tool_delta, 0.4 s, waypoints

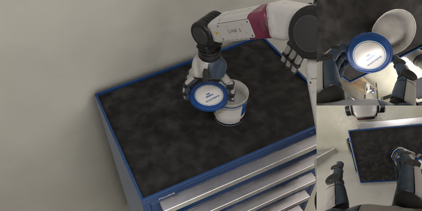R 357 737 809, 0 100 0, -92 0 -39, 126, tips 0 -75 145, 23 74 147, 0 74 147, -23 74 147. L 76 841 786, 0 100 0, 96 0 -29, 114, tips 0 67 145, 23 -61 147, 0 -65 147, -23 -61 147. Camera 982, -6 75 66, 100 9 0

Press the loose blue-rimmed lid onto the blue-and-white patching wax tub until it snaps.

R500500500 L529534502500500500485t500494501i500504501m500505501r500502500
